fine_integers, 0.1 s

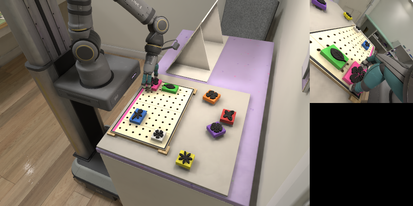R 317 24 42, 0 0 -100, -4 -100 0, 53, tips 12 5 104, 18 69 105, 3 71 105. Camera 645 -577 608, -34 62 -70, 91 41 -7
31716,2436,4218,31402,-573,-9,5292,1191,453,10449,1758,6946,10539,338,7063,10507

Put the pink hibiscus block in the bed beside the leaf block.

31703,2389,4031,31400,-580,-8,5510,1191,291,10447,1764,7111,10548,338,7219,10515
